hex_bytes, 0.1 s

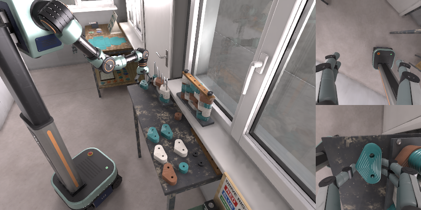R -108 742 1187, 0 100 0, 95 0 32, 52, tips 0 -35 145, 12 34 146, -12 34 147. L -621 605 1414, 0 100 0, 78 0 -62, 126, tips 0 75 145, 12 -74 147, -12 -74 147. Base. Camera 782, 0 62 78, 100 0 0

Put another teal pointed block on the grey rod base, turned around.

80880A7527F881377DB55800800800800800800800800800800800800800800800000800800800800800800800800800800800800
